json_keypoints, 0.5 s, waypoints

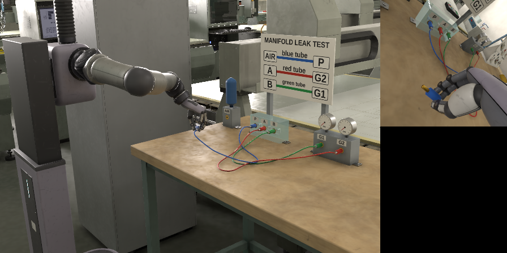R 386 -324 78, -1 1 -100, 68 -74 -1, 7, tips 11 27 104, 20 47 105, 5 47 106, -9 37 47. Base. Camera -590 -1629 569, 56 78 -29, 80 -59 -4
{"arm": {"points": [387.1, -325.9, 198.5, 377.2, -314.3, 78.7, 395.6, -334.3, 78.3], "thumb": [10.5, 27.4, 104.2], "index": [20.4, 47.1, 105.2], "middle": [4.8, 47.1, 105.8], "ring": [-9.1, 36.6, 47.1]}, "base": [0.0, 0.0, 0.000]}

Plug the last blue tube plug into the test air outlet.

{"arm": {"points": [460.5, -234.8, 192.2, 457.6, -225.4, 72.2, 461.3, -245.1, 72.3], "thumb": [14.3, 45.4, 98.0], "index": [18.3, 38.6, 101.9], "middle": [4.8, 38.1, 100.8]}, "base": [-0.1, -0.1, 0.000]}
